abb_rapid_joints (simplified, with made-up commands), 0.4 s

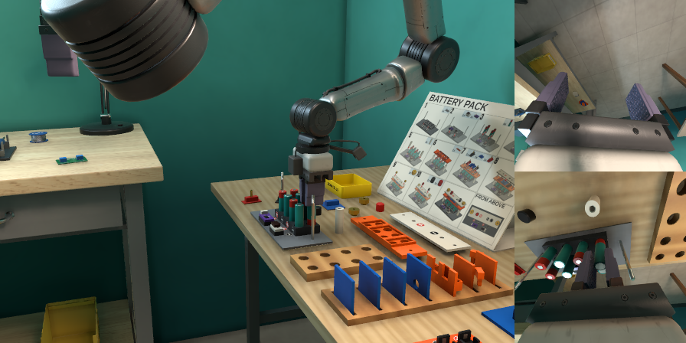R joints -19 34 -36 111 14 -76 12, 191 -228 87, 0 0 -100, -51 86 0, 17. L joints 38 35 -43 117 56 -115 57, 442 193 394, 0 0 -100, 0 100 0, 94. Torso joints 583. Base. Camera 56 836 439, 22 -94 -26, -97 -23 -1
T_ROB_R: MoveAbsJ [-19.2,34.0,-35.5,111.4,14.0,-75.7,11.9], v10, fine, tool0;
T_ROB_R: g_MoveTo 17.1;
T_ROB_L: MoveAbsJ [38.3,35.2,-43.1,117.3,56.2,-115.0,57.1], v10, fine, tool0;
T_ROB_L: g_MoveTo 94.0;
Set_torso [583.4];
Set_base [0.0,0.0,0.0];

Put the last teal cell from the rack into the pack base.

T_ROB_R: MoveAbsJ [-18.9,33.4,-35.8,109.3,13.8,-74.2,11.5], v30, fine, tool0;
T_ROB_R: g_MoveTo 8.1;
